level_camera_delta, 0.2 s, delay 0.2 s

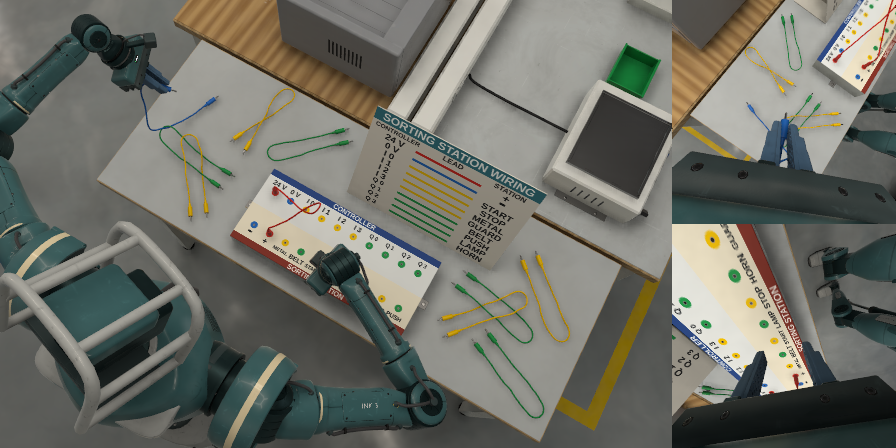R -21 1363 290, -19 97 16, -66 0 -75, 50. L -390 1245 701, 44 89 -5, -13 1 -99, 10. Base. Camera 1511, 1 96 28, 100 -1 0

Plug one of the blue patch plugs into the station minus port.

R503492497508497509500 L492454493502521510490 B500500500
